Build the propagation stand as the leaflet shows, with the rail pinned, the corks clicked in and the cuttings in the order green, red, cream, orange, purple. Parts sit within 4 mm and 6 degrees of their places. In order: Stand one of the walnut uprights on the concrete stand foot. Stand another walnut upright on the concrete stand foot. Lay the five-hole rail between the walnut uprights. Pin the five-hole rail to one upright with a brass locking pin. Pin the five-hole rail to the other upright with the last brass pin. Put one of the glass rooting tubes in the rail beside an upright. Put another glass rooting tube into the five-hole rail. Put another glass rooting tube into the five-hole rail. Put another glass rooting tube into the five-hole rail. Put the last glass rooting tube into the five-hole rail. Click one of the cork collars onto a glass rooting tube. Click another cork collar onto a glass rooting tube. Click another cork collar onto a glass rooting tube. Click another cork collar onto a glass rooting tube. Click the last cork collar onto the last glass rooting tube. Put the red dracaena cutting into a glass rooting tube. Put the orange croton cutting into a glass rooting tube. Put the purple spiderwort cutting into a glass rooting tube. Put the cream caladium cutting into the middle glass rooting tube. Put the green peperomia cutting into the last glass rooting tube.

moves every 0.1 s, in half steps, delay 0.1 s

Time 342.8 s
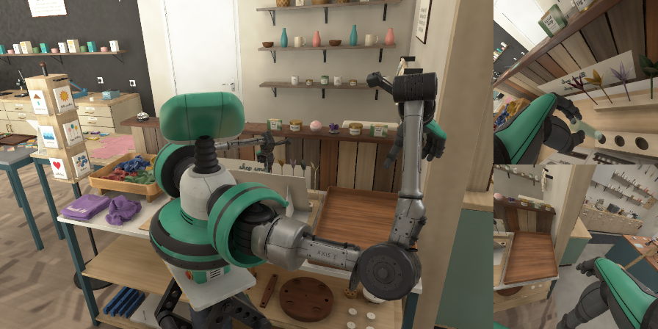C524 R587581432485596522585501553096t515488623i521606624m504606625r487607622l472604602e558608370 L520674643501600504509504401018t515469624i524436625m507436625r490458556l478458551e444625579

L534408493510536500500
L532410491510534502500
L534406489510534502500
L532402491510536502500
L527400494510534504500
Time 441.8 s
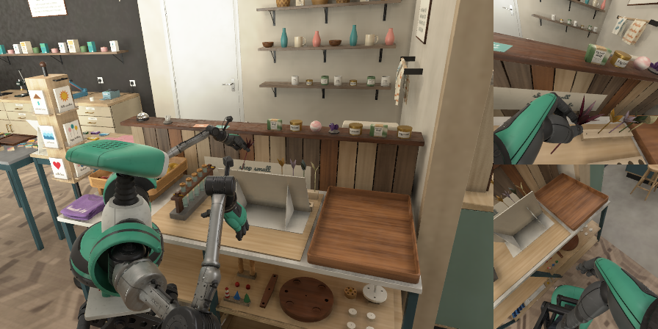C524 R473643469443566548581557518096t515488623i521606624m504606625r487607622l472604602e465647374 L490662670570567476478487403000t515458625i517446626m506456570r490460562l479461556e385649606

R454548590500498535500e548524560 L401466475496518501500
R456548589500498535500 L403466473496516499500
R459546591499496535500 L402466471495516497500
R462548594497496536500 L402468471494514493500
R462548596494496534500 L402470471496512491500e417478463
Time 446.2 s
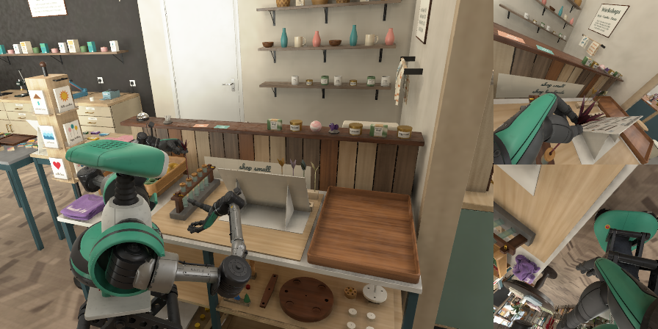C524 R435681545406496534496600503096t515488623i521606624m504606625r487607622l472604602e480675444 L415653647576540449446496416000t515458625i517446626m506456570r490460562l479461556e326651578

L500508500
hold
L500500498
hold
L500502500
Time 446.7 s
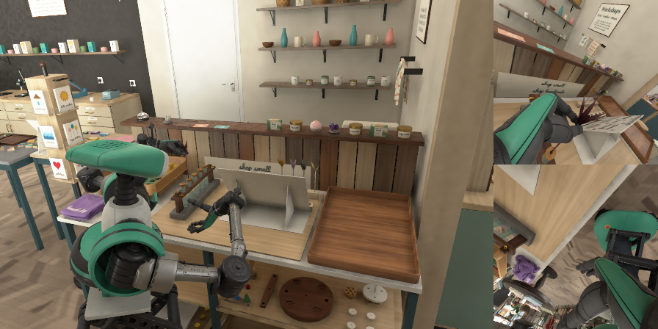C524 R435681545406496534496600503096t515488623i521606624m504606625r487607622l472604602e480675444 L414654647576540449446496416000t515458625i517446626m506456570r490460562l479461556e326652577

L500518500
L500538500498500499500
L500556502
L500564502
L502568500
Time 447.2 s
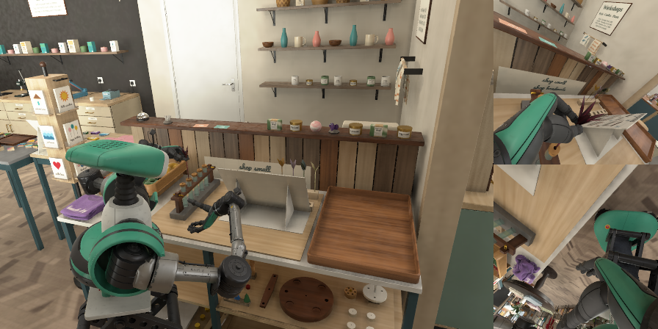C524 R435681545406496534496600503096t515488623i521606624m504606625r487607622l472604602e480675444 L415666647576539448446496416000t515458625i517446626m506456570r490460562l479461556e326656577

L502568500
L500564500
L498558499
L498536499
hold
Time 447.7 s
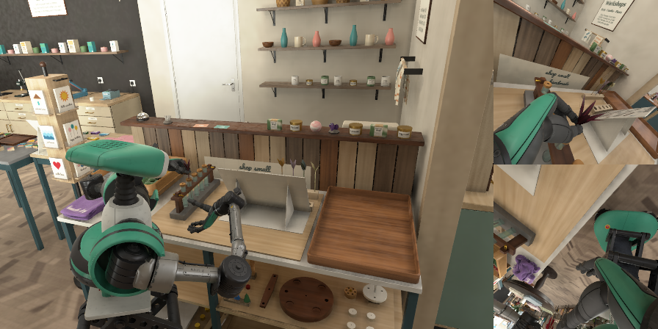C524 R435681545406496534496600503096t515488623i521606624m504606625r487607622l472604602e480675444 L415681647576539448445496416000t515458625i517446626m506456570r490460562l479461556e327661576

hold
L500498500
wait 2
L498498499
L498500499
L500504498
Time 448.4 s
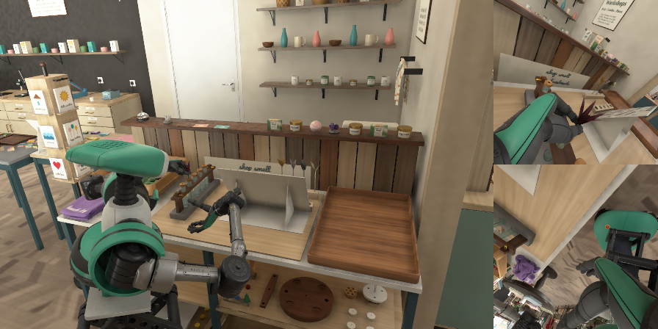C524 R435681545406496534496600503096t515488623i521606624m504606625r487607622l472604602e480675444 L414681647576539449446496416000t515458625i517446626m506456570r490460562l479461556e326661576

L500508500
L500510500
L500510500
L500508500
L500508500
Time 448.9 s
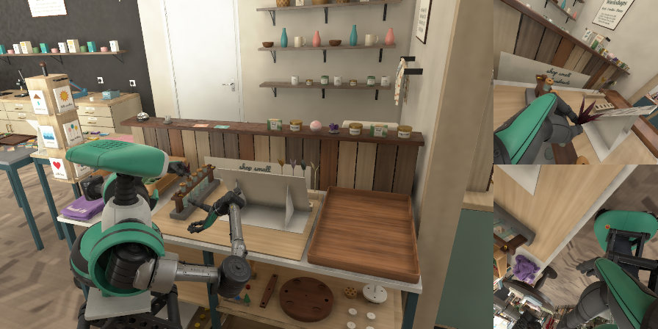C524 R435681545406496534496600503096t515488623i521606624m504606625r487607622l472604602e480675444 L414684647576539448446496416000t515458625i517446626m506456570r490460562l479461556e327662576

L500506500
L500504500
hold
Lm500500499
hold
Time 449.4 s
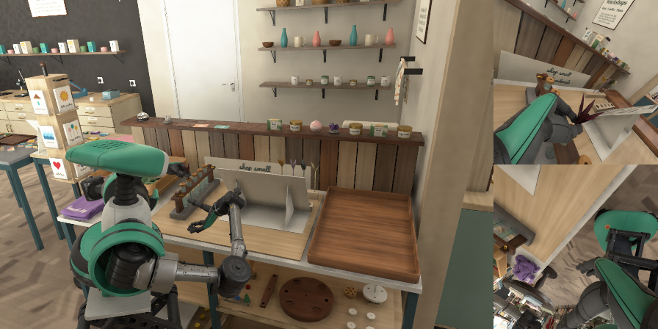C524 R435681545406496534496600503096t515488623i521606624m504606625r487607622l472604602e480675444 L414685647576539449446496416000t515457625i517446626m506456570r490460562l479461556e327663576

Lt500498499i500503499m500500501r500500501
Lt500501500i500501500m500500503r500500502l500500502
Lt500505500i500497500m500500504
Lt500510500i499491500m500500503r500500502
Lt500509500m500500502r500500502l500500502
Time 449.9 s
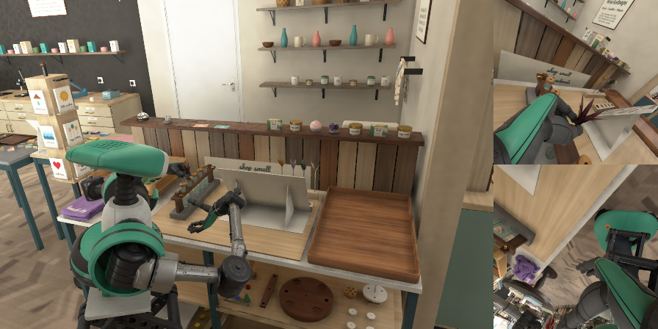C524 R435681545406496534496600503096t515488623i521606624m504606625r487607622l472604602e480675444 L414685647576539449446496416000t515462625i516444625m506457573r490460564l478461558e327663576

Lt500507500i499494500r500500502
hold
hold
hold
hold
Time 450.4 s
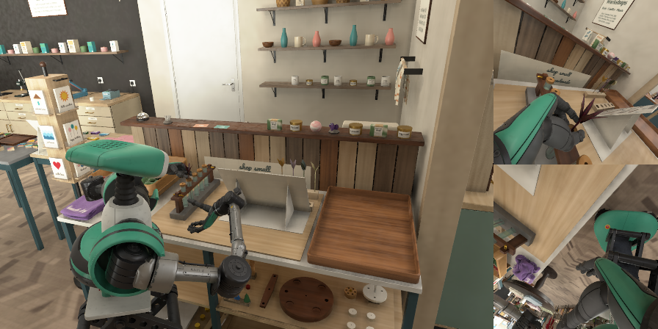C524 R435681545406496534496600503096t515488623i521606624m504606625r487607622l472604602e480675444 L414685647576539449446496416006t515468625i516438625m506456574r490460566l478461559e327663576

R507486478503502497500 L483498513
R517472454506502492500 L464494528
R531462433510504483500 L458488531
R537456419515506478500 L460480531500502500500e514504515
R541454409518506475500 L464468538494508501500e529496534
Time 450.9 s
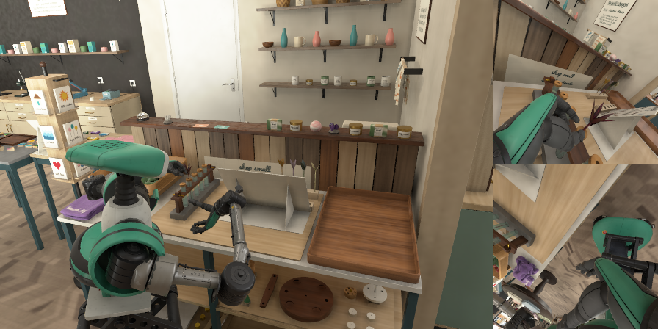C524 R440675534407502537506599509096t515488623i521606624m504606625r487607622l472604602e482673435 L407684652576539448445496416006t515468625i516438625m506456574r490460566l478461559e328662577

R543454409520504472500e505470398 L473454548489514505500e548474558
R544456413517502471500 L494434551484518508500
R543454417518500473500 L513418550482520509500
R543454415518498473500 L526406537482522509500
R544452413517498471500 L533396518484520508500
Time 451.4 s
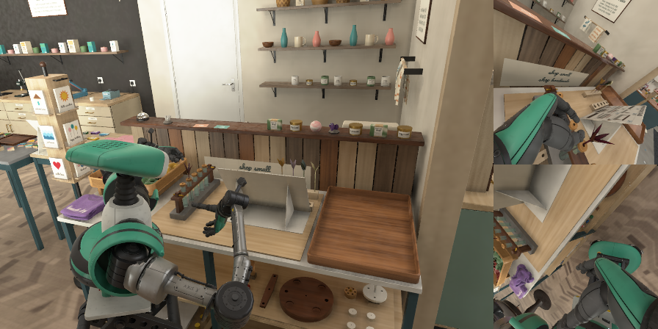C524 R453662509412521542534590527096t515488623i521606624m504606625r487607622l472604602e482664403 L404664665564535431433481428006t515468625i516438625m506456574r490460566l478461560e350651598

R545450408519496470500 L533394498485516506500
R544450404519494470500 L527396483488510503500
R543450407519494470500 L518396475
R541452409519494470500 L511394470
R544452411519492470500 L505394470503496497500
